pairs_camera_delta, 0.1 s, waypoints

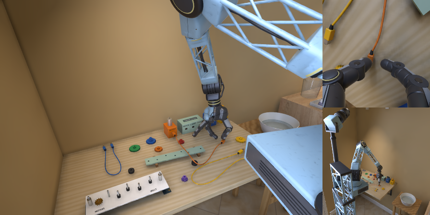R 302 147 958, 23 91 34, -83 1 56, 15, tips 0 -20 175, 30 124 157, 0 18 178, -30 124 157. Camera 610, -7 -90 -43

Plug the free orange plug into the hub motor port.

position x=+0 y=+10 z=+3 rotation rx=+0.0 ry=+0.0 rz=+0.1 grip=-15 thumb thumb_x=+0 thumb_y=+5 thumb_z=-1 index index_x=+0 index_y=-4 index_z=+3 middle middle_x=+0 middle_y=-8 middle_z=-3 ring ring_x=+0 ring_y=-4 ring_z=+3
